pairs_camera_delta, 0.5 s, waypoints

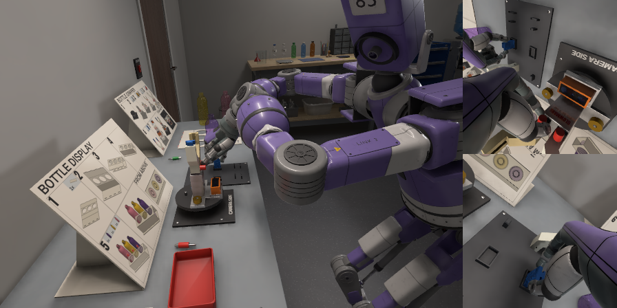R -54 20 1071, 6 89 45, -100 6 1, 12, tips 15 28 124, 15 65 125, 7 45 63, -10 43 55. L -72 21 831, -72 69 -11, -2 -18 -98, 4, tips 15 -33 125, 16 -61 125, 6 -43 74, -10 -40 66. Base. Camera 1354, -7 -91 -41

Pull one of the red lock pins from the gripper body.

R: position x=+0 y=+0 z=+0 grip=+9 thumb thumb_x=+0 thumb_y=-7 thumb_z=+0 index index_x=+0 index_y=+7 index_z=+0 middle middle_x=+0 middle_y=-2 middle_z=+8 ring ring_x=+0 ring_y=-1 ring_z=+5 | L: position x=+0 y=+0 z=+0 grip=-4 thumb thumb_x=+1 thumb_y=-13 thumb_z=-4 index index_x=+2 index_y=+13 index_z=-4 middle middle_x=+0 middle_y=+0 middle_z=-3 ring ring_x=+0 ring_y=+0 ring_z=-3 | base forward=+0 left=+0 turn_left=+0.0
